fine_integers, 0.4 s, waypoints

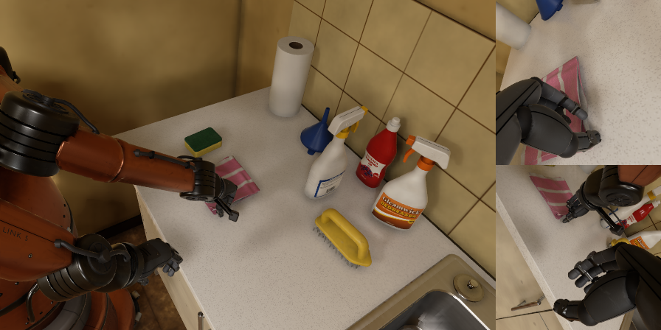R 449 -30 142, 0 0 -100, 47 88 0, 27, tips 13 19 105, 18 59 105, 3 59 105, -11 59 102. L 517 224 23, -2 -6 -100, -28 -96 7, 9, tips 13 -24 105, 13 -54 105, 5 -37 62, -8 -34 56. Camera 631 -305 768, -9 68 -73, 97 22 8
44922,-3022,14186,7601,30469,51,2699,1264,1928,10475,1783,5899,10539,335,5876,10540,-1061,5892,10200,51692,22356,2311,30457,-4381,-143,906,1271,-2383,10471,1297,-5439,10493,545,-3658,6201,-828,-3386,5602

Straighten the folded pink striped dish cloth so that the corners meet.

44930,-3017,14178,7601,30469,50,2723,1232,1874,10442,1779,5973,10501,330,5943,10541,-1100,5890,10166,51585,22742,1271,30692,-4003,-78,966,1281,-2360,10441,1286,-5473,10498,541,-3660,6193,-849,-3385,5568
